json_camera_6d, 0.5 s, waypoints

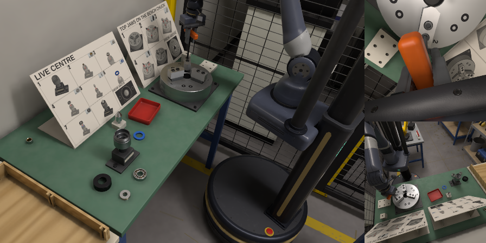R 35 -377 1377, -11 73 67, -85 28 -44, 20. Base. Camera 863, 11 -73 -67
{"arm": {"position": [0.035, -0.377, 1.377], "rotation": [0.514, 0.621, -0.592, -0.851, 0.280, -0.445], "gripper": 0.020}, "base": [0.000, 0.000, 0.000]}

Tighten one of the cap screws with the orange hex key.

{"arm": {"position": [0.035, -0.372, 1.382], "rotation": [-0.021, 0.674, -0.739, -0.994, -0.094, -0.058], "gripper": 0.000}, "base": [0.000, 0.000, 0.000]}
